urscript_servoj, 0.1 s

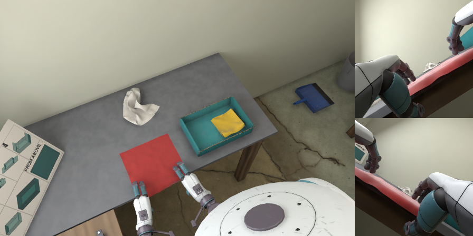R joints 3 21 -33 115 -84 -35 91, 525 -67 733, 76 3 -64, 64 3 76, 66, tips 21 15 153, 30 101 155, 6 101 155. L joints 22 47 -55 114 -76 -45 109, 545 123 732, 74 -17 -65, -63 15 -76, 67, tips 21 -14 153, 30 -101 155, 6 -102 154. Torso joints 481. Base. Camera 112 144 2007, 46 -24 -85, -51 -86 -4
servoj([0.0538, 0.3705, -0.5794, 2.0020, -1.4596, -0.6181, 1.5956]) # right
rq_move(113) # right
set_thumb([0.021, 0.015, 0.153]) # right
set_index([0.030, 0.101, 0.155]) # right
set_middle([0.006, 0.101, 0.155]) # right
servoj([0.3801, 0.8201, -0.9529, 1.9984, -1.3259, -0.7830, 1.8986]) # left
rq_move(112) # left
set_thumb([0.021, -0.014, 0.153]) # left
set_index([0.030, -0.101, 0.155]) # left
set_middle([0.006, -0.102, 0.154]) # left
set_torso([0.481])
set_base([0.000, 0.000, 0.0000])

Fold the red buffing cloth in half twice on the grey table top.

servoj([0.0503, 0.3743, -0.5758, 2.0110, -1.4512, -0.6174, 1.5879]) # right
rq_move(130) # right
set_thumb([0.021, 0.019, 0.153]) # right
set_index([0.030, 0.097, 0.155]) # right
set_middle([0.006, 0.097, 0.155]) # right
servoj([0.3760, 0.8220, -0.9522, 2.0016, -1.3377, -0.7868, 1.9040]) # left
rq_move(129) # left
set_thumb([0.021, -0.019, 0.153]) # left
set_index([0.030, -0.097, 0.154]) # left
set_middle([0.006, -0.097, 0.154]) # left
set_base([0.000, 0.000, 0.0001])
